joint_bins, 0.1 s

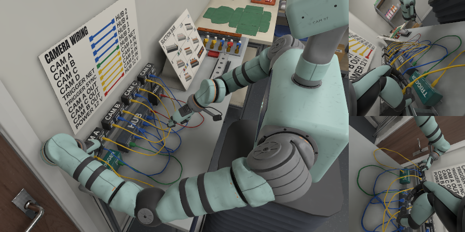R joints 41 17 -52 132 64 -139 75, 346 -6 168, 26 -26 -93, 70 71 0, 10, tips 14 23 91, 14 55 92, 5 36 63. L joints 52 30 -12 61 111 -117 -36, 560 215 137, 5 0 -100, 2 100 0, 0, tips 15 -31 90, 16 -47 91, 5 -37 53. Torso joints 329. Base. Camera 151 555 829, 24 -65 -72, -94 -35 0

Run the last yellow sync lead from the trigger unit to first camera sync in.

128 128 128 128 128 128 128 33 128 128 128 128 128 128 128 128 128 130 127 129 124 128 127 119 1 128 128 128 128 128 128 128 128 128 128 128 128 128
